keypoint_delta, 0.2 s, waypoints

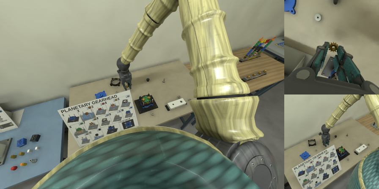R -123 666 574, 0 100 1, 87 0 49, 26. Base. Head -21 53. Camera 793, 0 80 60, 100 0 0

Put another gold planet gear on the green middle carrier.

R545488471523501512480501485 E503499
